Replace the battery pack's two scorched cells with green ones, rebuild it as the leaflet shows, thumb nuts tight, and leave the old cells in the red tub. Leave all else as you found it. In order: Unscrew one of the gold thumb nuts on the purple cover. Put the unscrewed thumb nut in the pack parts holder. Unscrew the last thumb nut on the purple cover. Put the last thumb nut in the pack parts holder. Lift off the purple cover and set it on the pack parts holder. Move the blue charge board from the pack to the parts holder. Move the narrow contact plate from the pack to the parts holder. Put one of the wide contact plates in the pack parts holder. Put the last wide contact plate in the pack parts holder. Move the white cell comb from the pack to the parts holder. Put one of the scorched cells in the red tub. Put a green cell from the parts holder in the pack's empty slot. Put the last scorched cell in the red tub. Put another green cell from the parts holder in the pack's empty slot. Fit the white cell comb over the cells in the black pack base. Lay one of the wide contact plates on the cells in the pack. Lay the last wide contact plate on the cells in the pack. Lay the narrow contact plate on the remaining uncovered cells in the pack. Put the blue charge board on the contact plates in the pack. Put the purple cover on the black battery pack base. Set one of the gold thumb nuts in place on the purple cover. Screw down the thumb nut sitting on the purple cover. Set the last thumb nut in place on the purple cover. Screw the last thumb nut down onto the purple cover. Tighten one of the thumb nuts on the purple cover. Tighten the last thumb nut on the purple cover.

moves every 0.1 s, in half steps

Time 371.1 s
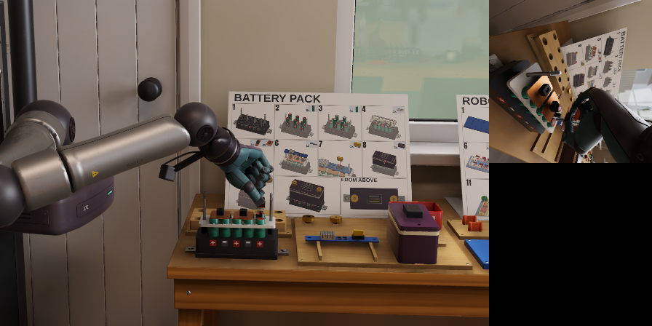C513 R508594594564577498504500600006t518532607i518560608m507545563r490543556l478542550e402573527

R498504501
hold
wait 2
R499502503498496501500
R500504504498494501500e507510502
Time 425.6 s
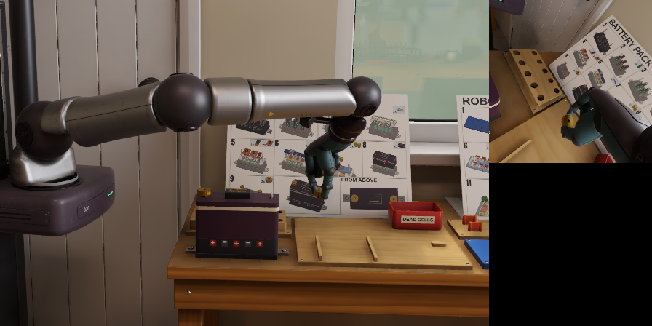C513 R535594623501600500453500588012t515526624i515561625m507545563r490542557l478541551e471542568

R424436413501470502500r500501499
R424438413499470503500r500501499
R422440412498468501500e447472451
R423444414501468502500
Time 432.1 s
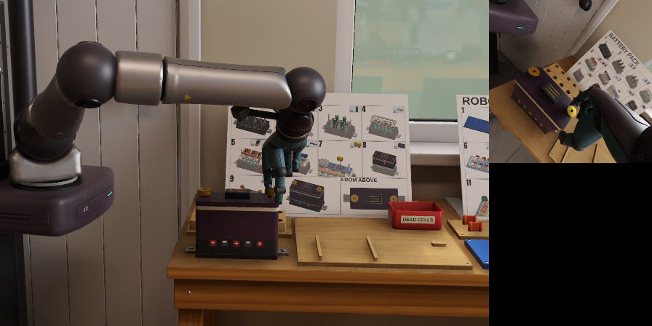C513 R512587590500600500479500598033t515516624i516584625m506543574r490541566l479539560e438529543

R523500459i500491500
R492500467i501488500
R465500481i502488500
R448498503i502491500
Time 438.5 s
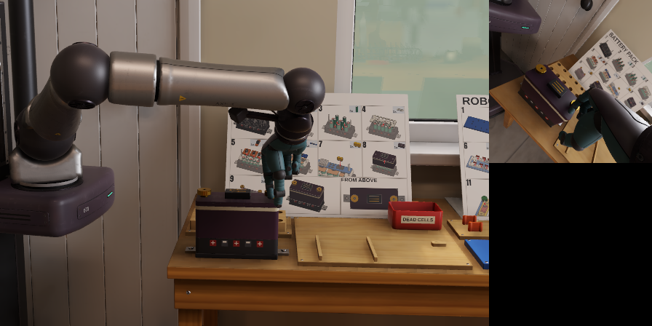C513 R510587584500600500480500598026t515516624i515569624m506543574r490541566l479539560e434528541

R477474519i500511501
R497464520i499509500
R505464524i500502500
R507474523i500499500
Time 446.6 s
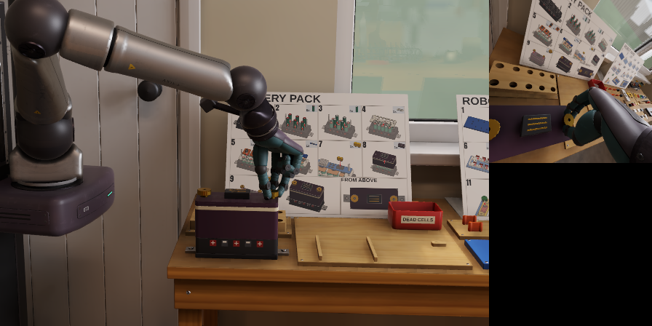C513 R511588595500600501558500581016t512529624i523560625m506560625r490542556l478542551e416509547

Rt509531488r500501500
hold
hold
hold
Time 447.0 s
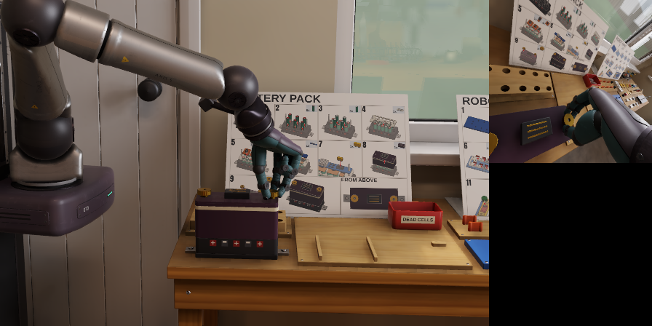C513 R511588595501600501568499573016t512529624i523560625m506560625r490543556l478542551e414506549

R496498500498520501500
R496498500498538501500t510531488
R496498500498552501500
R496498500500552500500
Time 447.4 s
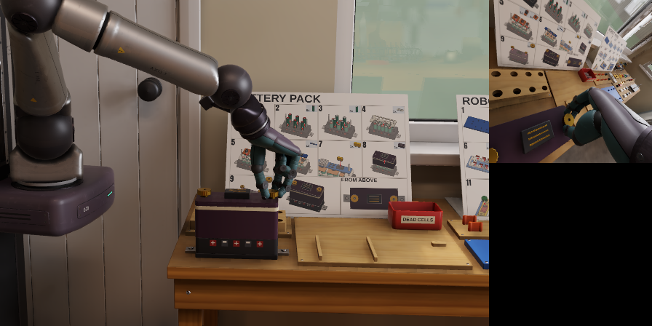C513 R511587595500600500580500561016t512530624i523560625m506561625r490543556l478542551e413499555

R496498500500538500500
hold
R497498499500508500500t512530488m499482491
hold
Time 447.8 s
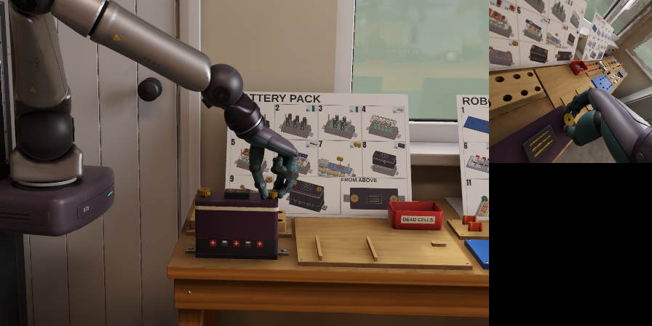C513 R511588595500600500588499547016t511530624i523560625m505561625r490543556l478542551e412494562

hold
R496500500t510524492i498486495m501487494
Rt503508498i499495498m501496498
Rt500499500i500501500m501501500
R496494500t500497500i499503500m500503500
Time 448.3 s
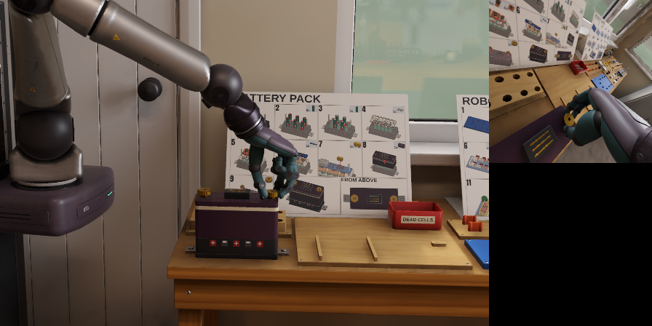C513 R511587595501600500589499546019t511528624i524562626m504562626r490543556l478542551e412494562

R496474500t500495500i499505500m499504500
R496452500t502487500i500514499m500514499r500498503l500498504
R485440501500492500500t503491500i500515499m502514499r500497504l500499503
R477444502500482500500i500509500m502508500r500500505l500498505
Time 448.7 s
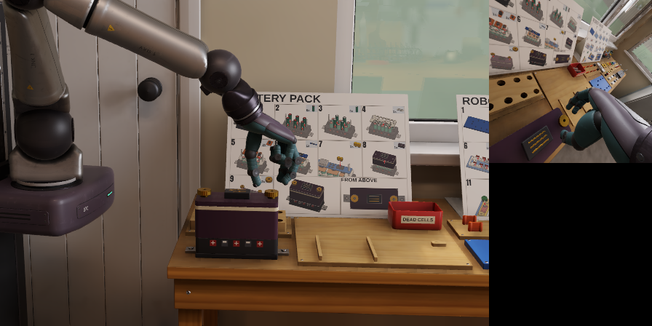C513 R510581594500600500588500547041t513518624i523575625m504575625r490541559l478540553e409492564

R475462501500470500500i500501500r500499503
R477480502500462500500m501499500r500500502l500500502
R479492501500456500500t501501501r500500502l501500502
R479496501500454500500r500500502
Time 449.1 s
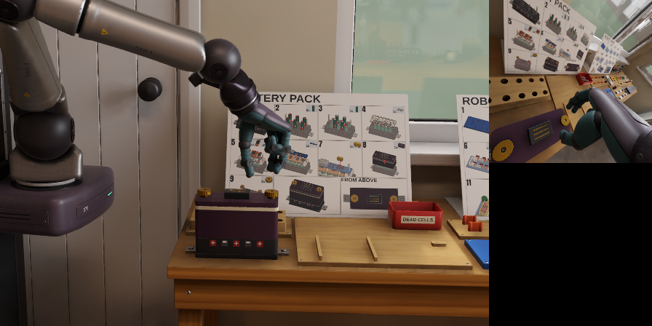C513 R506577595501600500575500567043t514518624i523576625m506576625r490541563l479539557e405497557

R475496501501452502500
R472498500500452500500r500500502l500500502
R471498502500452500500
R471500502500454500500r500500502e510548460
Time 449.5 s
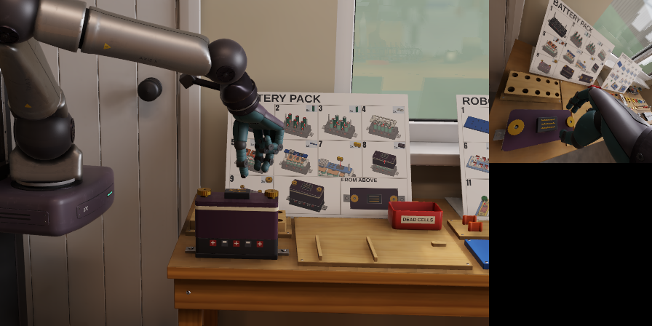C513 R501576595501600500553500585042t515519625i523576625m506576625r490541565l479539559e406505549

R471498502501454502500
R470500501501454502500
R470498501500452500500
R469500503500452500500
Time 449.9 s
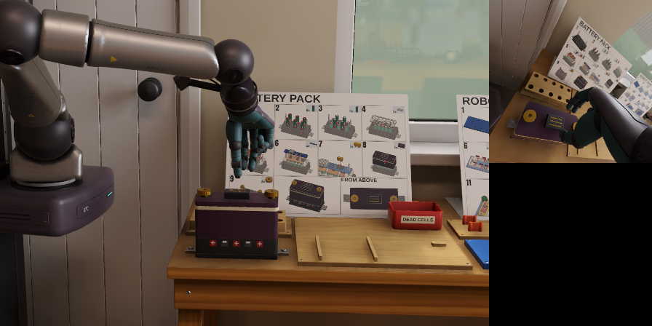C513 R496576595500600500527500596042t515519625i523576625m506576625r490541566l479539559e408512543

R469498503500454500500
R469500503500454500500
R471498502498454501500
R470500501498452501500
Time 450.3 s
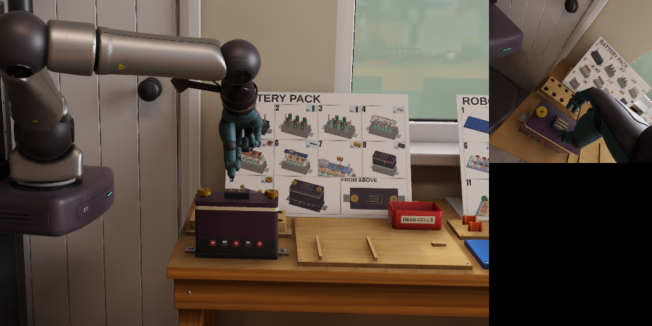C513 R491576595500600500500500600042t515519625i523576625m506576625r490541566l479539559e411516541

R469498503500452500500
R469500503500452500500
R469498503500454500500
R471500502498454501500
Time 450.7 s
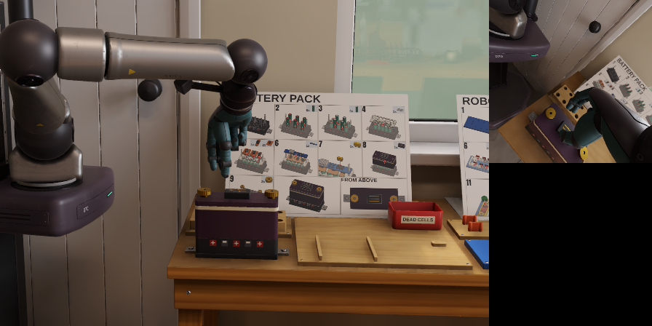C513 R486576595501600500471500596042t515519625i523576625m506576625r490541566l479539559e415520539

R473500502501454502500
R475502501501454502500
R479502501500454500500
R482506503498454501500
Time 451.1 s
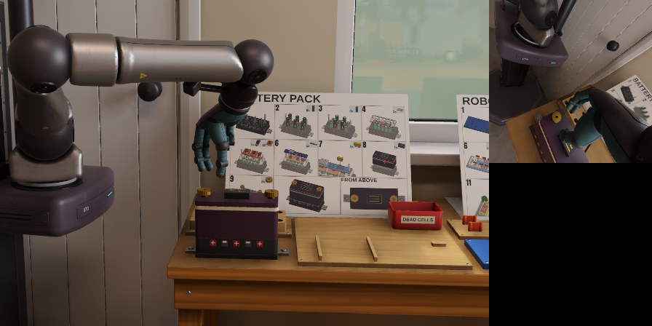C513 R483577595501600500446500584042t515519625i523576625m506576625r490541566l479539559e419522539

R477522502498462501500
R473540502498472501500e514526491
R477554502
R485554501500494500500
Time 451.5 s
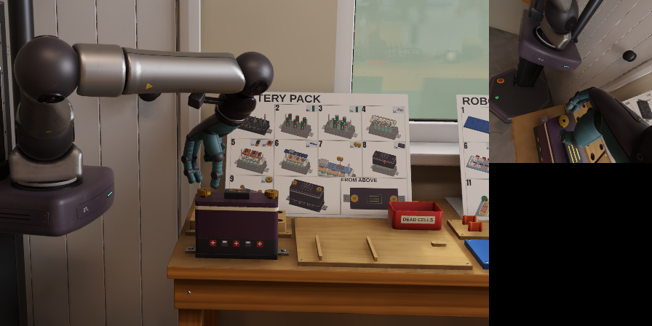C513 R479582596500600500434500575042t515519625i523576625m506576625r490541566l479539559e422526538

R494538502
R498520501
hold
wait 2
Rt500505500i500496500m500495500
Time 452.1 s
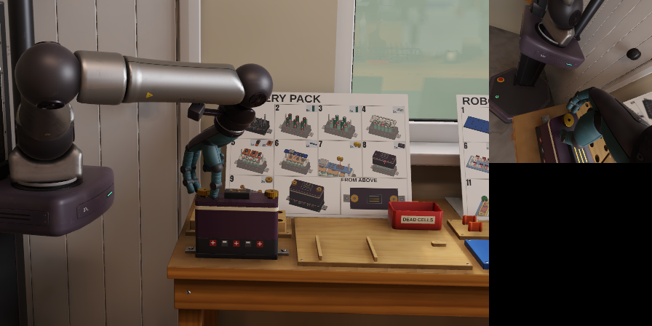C513 R479587596500600500433500575042t515519625i523576625m506576625r490541566l479539559e423528537

hold
Rt500506500i500496500m500495500
Rt500505499i500496500m500495500
Rt500505499i500496500m500495500
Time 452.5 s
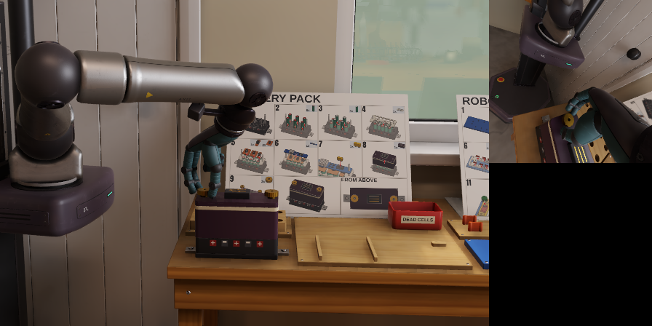C513 R479587596500600500433500575031t515524625i523571625m506569625r490541566l479539559e423528537

Rt500505500i500496500m500495500
Ri500496500m500495500
Rt500498500i500496500m500495500
Ri500496500m500495500
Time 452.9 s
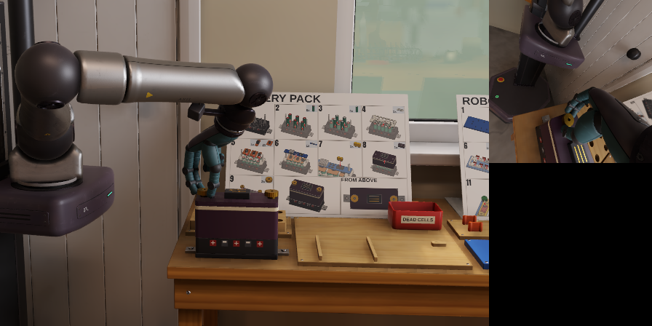C513 R479587596500600500433500575023t515527625i523566625m506564625r490541566l479539559e423528537

Ri500496500m500500499
Ri500496500m500501500
Ri500496500m500501500
Rt500501500i500501500
Rt501512498i499495499m500495498r500500499l500500499
Rt502523493i498490496m499489495r500500497l500500497
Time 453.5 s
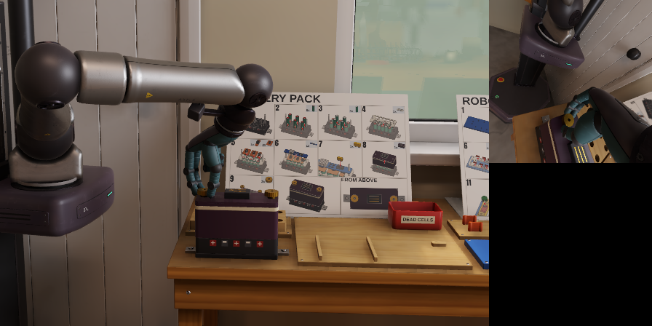C513 R479588596500600500433500575019t515528624i523561625m506562625r490541565l479539559e423528537

Rt503527490i498487495m499487494l501500497
R498498501500514500500t502520493i499490496m499490496r500500497
R499498503500540500500t501521493i499488496m500489496r499500497l501501498
R499498503500562500500i498488496l500500498
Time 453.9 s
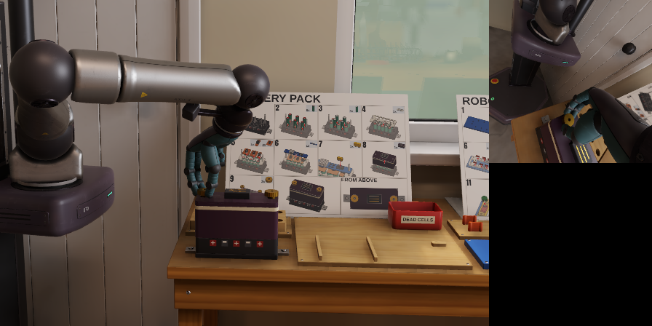C513 R479588596500600500440500580017t515529624i524560625m506562625r490541562l479540556e420527537

R498498501500576500500t502522492m500488495r500500497l500500498
R498498501500580500500t502523492l500500498
R498498501499580498500t503524492r500501497l500501498
R498498501501580497500t503525491i498487495m499486494l500501498e414468511
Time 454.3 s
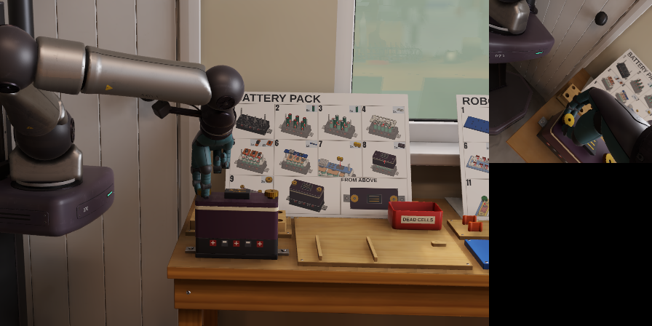C513 R479588596500600499487500599017t514529624i524560625m507562625r490541558l479540553e407522537

R498498501501580497500t504527490r500501498l500501498
R500498500502566499500t504530488i497485494m498484492r500501498
R498498501500540500500l500501499
Rr499501499
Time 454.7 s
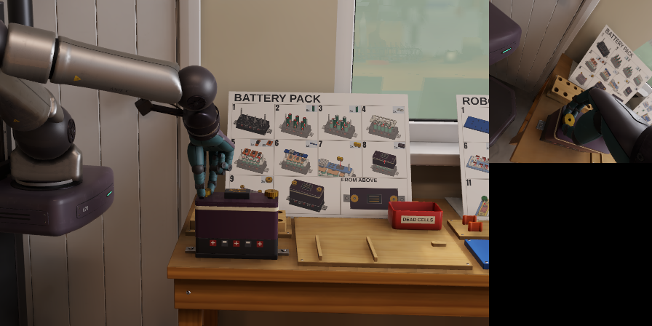C513 R478588596500600500522500598016t514530624i523560625m505562625r490542556l478542551e395516540

R500498500
hold
hold
R500498500500524500500
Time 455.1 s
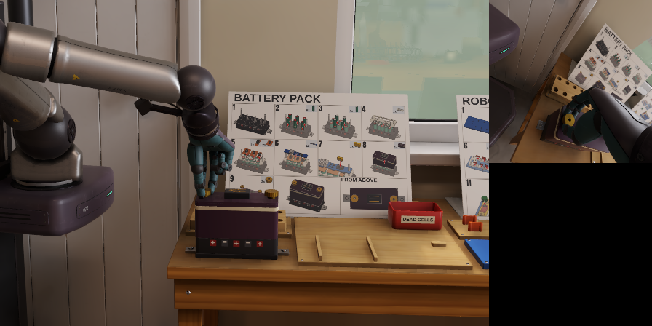C513 R479588596500600500523500597016t514530624i523560625m505562625r489542556l478542551e395516540

R500498500500550500500
R500498500499568498500
R500498500499574498500
R499498498499574498500
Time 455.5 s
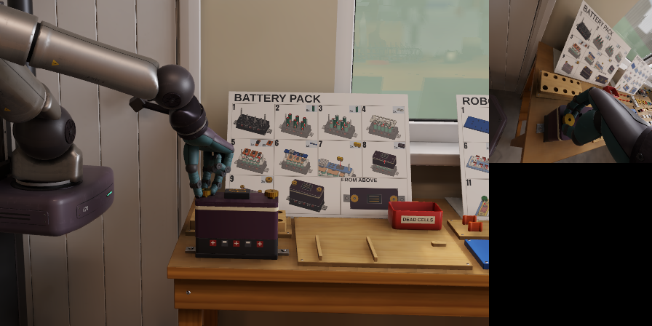C513 R479588596500600500558500582016t514530624i523560625m505562625r489542556l478542551e387508547

R499498498500570500500
R499498498500550500500
hold
hold
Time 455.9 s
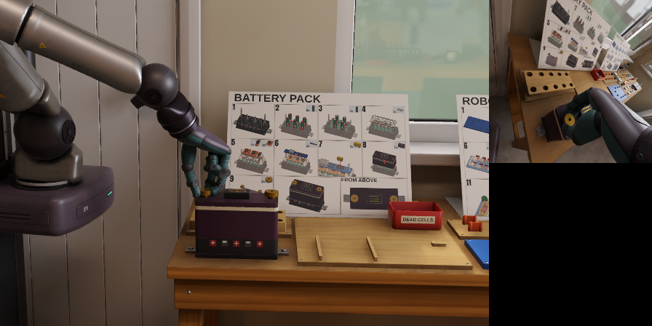C513 R479588596500600500578500563016t515530624i523560625m505562625r489542556l478542551e382498558

hold
hold
R499498498500524500500
R499498498500548500500
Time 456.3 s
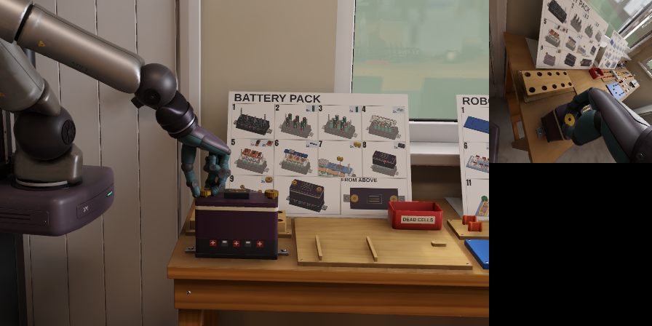C513 R479588596500600500579500561016t515530624i523560625m505562625r489542556l478542551e382497559

R499498498500566500500
R497498499500568500500
R497498499500560500500
R497498499498548501500
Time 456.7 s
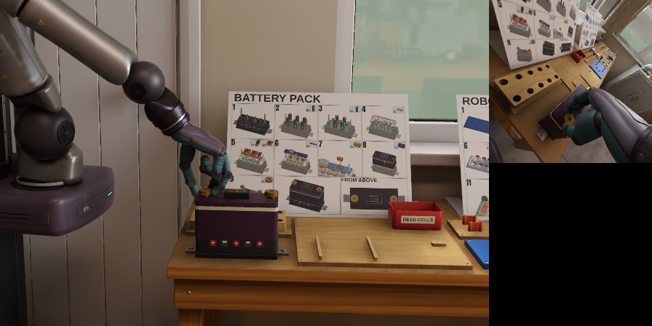C513 R479587596500600500597500523016t514530624i523560625m505562625r489542556l478542551e381485579

R497500497498540501500e504474567
R497498497500536500500e496492529
R497498497500526500500e493500505
hold
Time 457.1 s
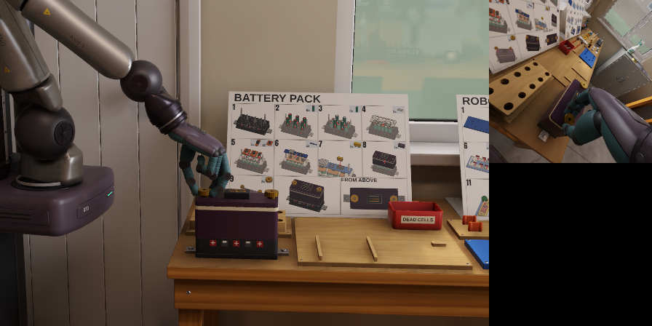C513 R479588596500600500600500504016t514531623i523560625m505563625r489542556l478542551e382482587

hold
hold
hold
R497500499500500500500
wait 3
R499500498500500500500
hold
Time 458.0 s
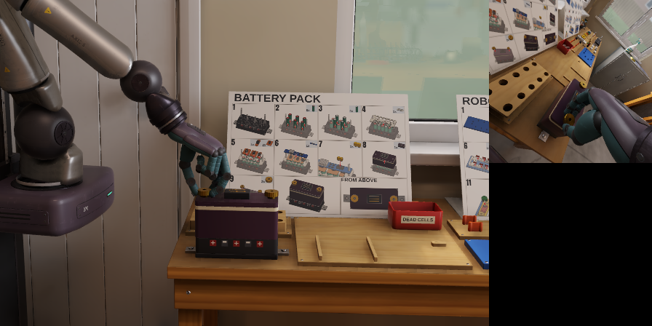C513 R479588596500600500600500504016t514531623i523560625m505562625r489542556l478542551e382482587

hold
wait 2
R497498499t502515495i499492497m501491496
R497498497t500499500i500499500m500499500
Rt500498500i500502500m499502500
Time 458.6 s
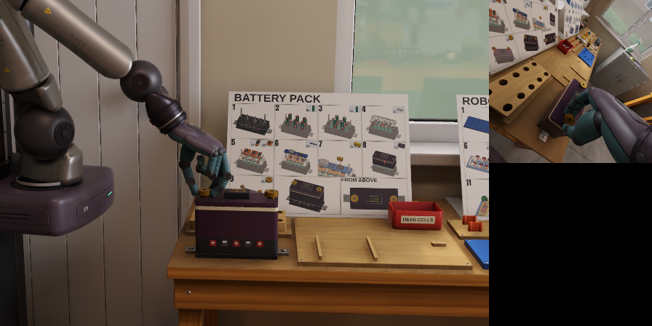C513 R479588596500600500600500504017t514529624i524560625m506563625r489542556l478542551e382482587

Rt500496500i500504500m499504500
Rt500491500i500511500m500510500r500499502l500499501
Rt501492501i499512500m501510500r501497503l500500503
Rm501507500r500499506l500499504
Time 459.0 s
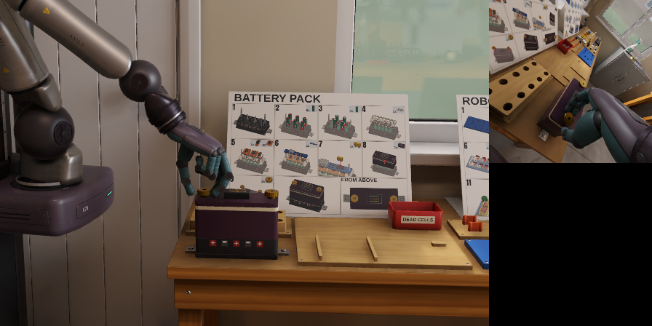C513 R478587596500600500600500503034t514522624i524571625m505569625r490541558l478541552e381482587

Ri500502500m501507501r500499504l501497504
Rm501506501l501498505
Rm502506501r500500502
Rr500500502
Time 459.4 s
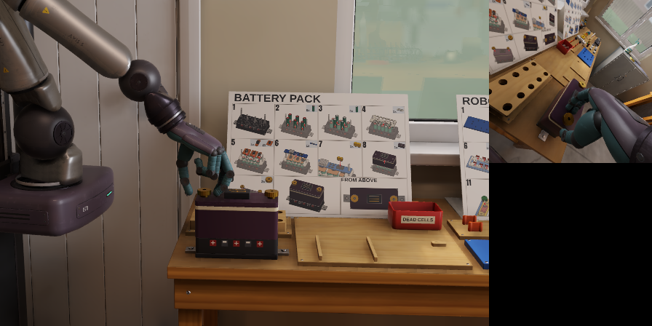C513 R479587596501600500600499503038t515520625i524573625m506573625r490540562l478539557e381482587

Rm501505501r500500502l501500502
R500500500498480501500r500500502e494516457
R500500500498444501500r500500502e487552387
R500500500501410502500e489590331
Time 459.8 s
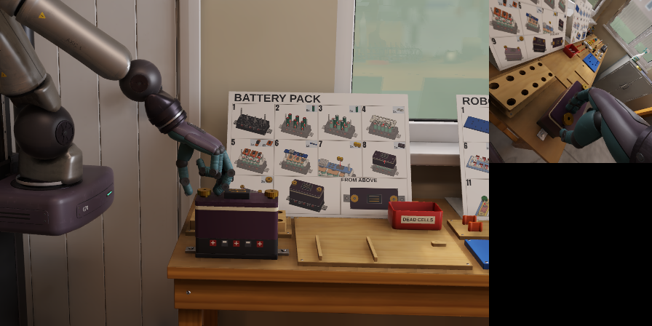C513 R478587596501600499598499521039t515520625i524573625m507574625r490540565l479539560e380485580

R500502500501388502500m500504501
R501502502501378502500m500503501e529640316
R501502502500376500500
R501502502500376500500m500498500
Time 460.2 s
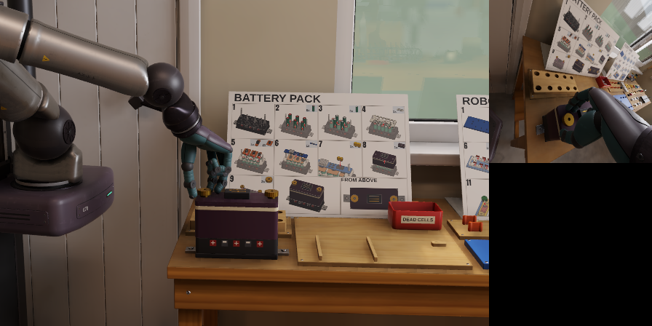C513 R479587596501600499561500580041t515520625i524573625m507577626r490540566l479539560e383507549

R500502500501376502500m499496500
R500500500501376502500
R500500500501376502500m500498499
R499500503500390500500
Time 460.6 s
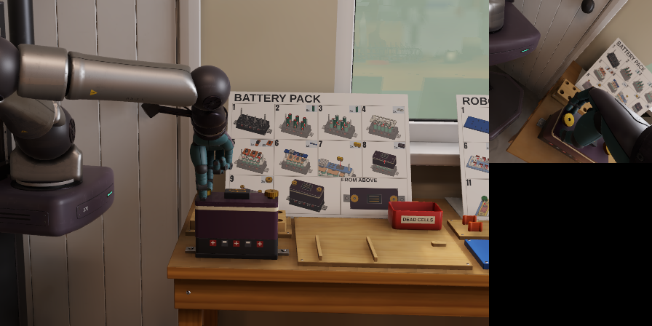C513 R479587596500600500491500600038t515520625i524573625m506573625r490540566l479539560e401525535

R499498503500428500500
Rt500501500
hold
hold
hold
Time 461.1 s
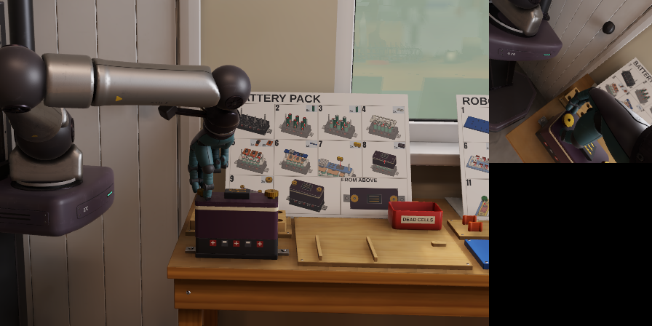C513 R479587596500600501469500595038t515520625i524573625m507573625r490540566l479539560e411529534

Rt500505500i500495500m500496500
hold
Rt500505500i500495500m500496500
Rt500505500i500495500m500496500
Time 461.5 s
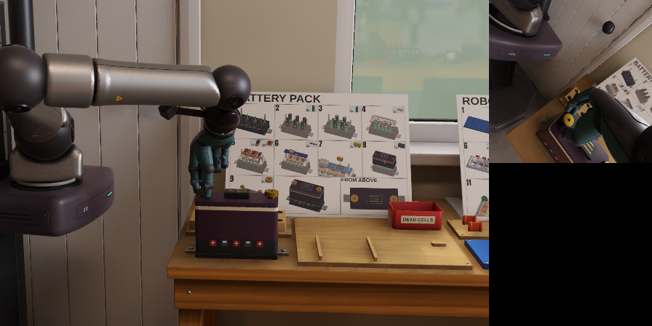C513 R479587596500600500469500595028t515526625i524568625m507569625r490540566l479539560e411529534

R498500501t500505500i500495500m500496500
Rt499500500i500495500m500496500
Ri500495500m500496500
Ri500495500m500496500
Ri500499500m500496501
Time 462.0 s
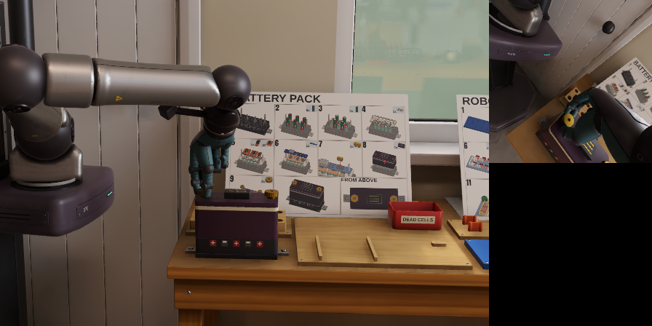C513 R479587596500600500470500595021t515526625i524561626m507563625r490540566l479539560e411529534

Rm500498500
Rt501512497i499494498m499496498l500500499
Rt502524492i498487496m499491495r500500497l500500497
Rt502525492i498487495m499490495
Ri498487495r500500497l501500497
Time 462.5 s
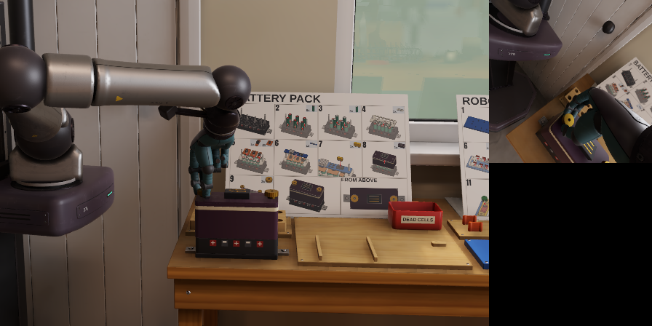C513 R479587596500600500470500595017t515529624i524561625m506561625r490540563l479539557e411529534

R498498501500508500500t502524492i497486495r500500497l501501497
R498498501500526500500m500490495
R498498501500546500500t502525491m500489495r500500497l500500498
R498498501500558500500t503526491r500501497l500500498
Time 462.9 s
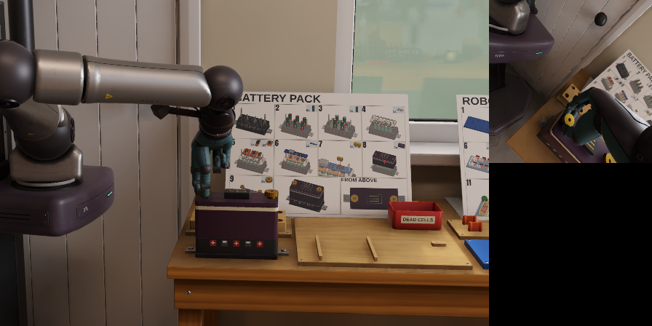C513 R478588596500600500486500599016t514530624i524559625m506562625r490540560l479540554e407527534

R501498502500562500500t503527490i497486495m500487495l500500498
R503498501500564500500t504529488i497485494m499485493r500501498l500501498
R503498501499556498500t505531487i497485494m499484492r500501498
R502498499499538498500t506531487l500501499
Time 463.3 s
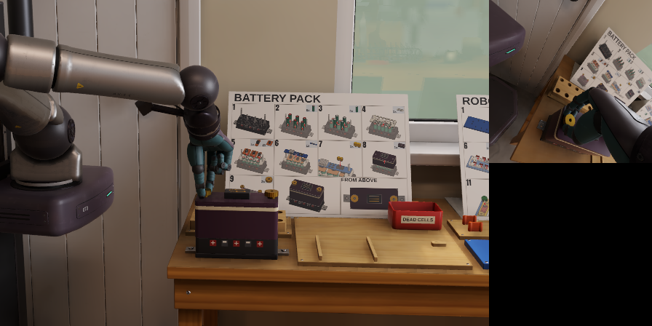C513 R478587596500600500520500598015t512530624i523558625m507563625r490541557l478541552e396521537

Rm499483492r500501499l500501499
Rt508530487r499501499
hold
hold
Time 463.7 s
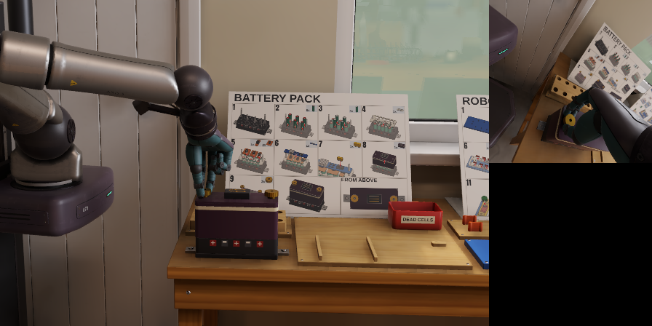C513 R478587596500600500525500597015t513531624i523558625m507563625r490542556l478542551e394520538

R504498500500526500500
R504498500500546500500
R504498499499546498500
hold
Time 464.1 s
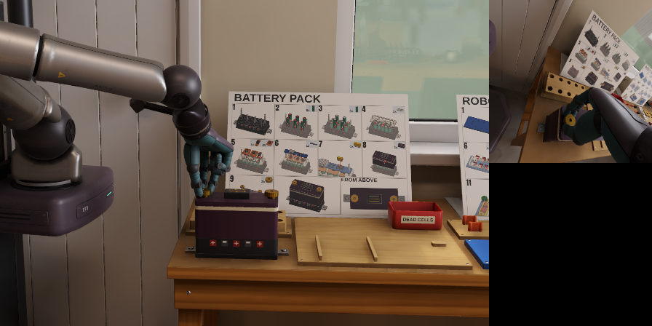C513 R478587596500600500544500590015t513531624i523558625m507563625r490542556l478542551e389515541

Rt508530488m498482491r500501500
hold
R506498498500502500500
hold
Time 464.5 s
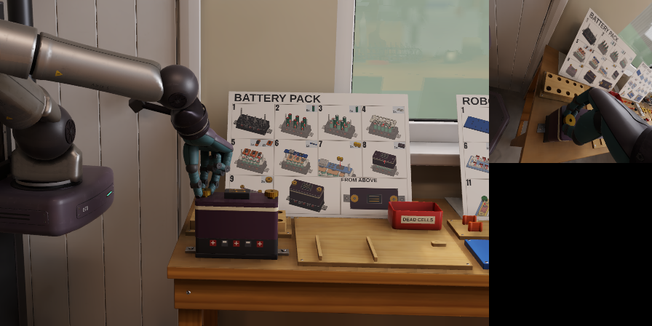C513 R478587596500600500546500589015t513530624i523558625m506563625r490543556l478542551e388514542

hold
R505500496t506524492i499490496m499486494
Rt502508498i500496499m500495498
Rt500499500i500501500m500501500
R503496497t500497500i499503500m500503500
R502476499t500495500i499505500m500505500
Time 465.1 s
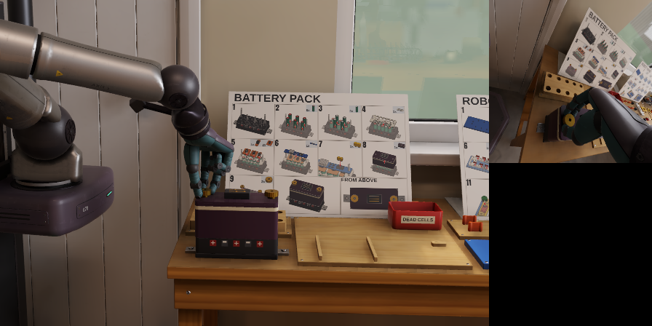C513 R478587596500600500546500589020t514528624i524561625m506565625r490543556l478542551e388514542

R499452498t500484500i499519500m500516500r500498503l500499501e488494507
R492424495500498500500t501475500i499534498m500526500r500498506l501498505
R481408488500494500500t501471500i500535499m500529500r500500505l500499504
R468400482500490500500i501520500m500518500r500500503
